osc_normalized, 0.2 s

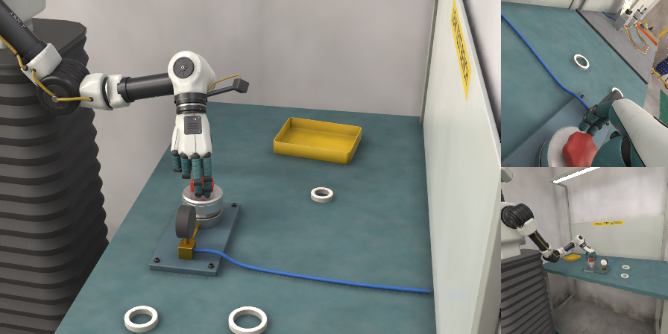R 541 -268 951, 1 1 -100, 30 -95 -1, 55, tips 15 11 124, 24 82 125, 6 82 125, -10 40 66, -21 39 59. Base. Camera 925 -1488 1679, -20 86 -48, 97 23 0

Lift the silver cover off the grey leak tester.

[0.002, 0.003, -0.005, 0.008, -0.002, -0.624, -0.15, 0.000, 0.000, 0.000, 0.000, 0.000, 0.000, 0.000, 0.000, 0.000, 0.000, 0.000, 0.000, 0.000, 0.000, 0.000, 0.000, 0.000, 0.000]
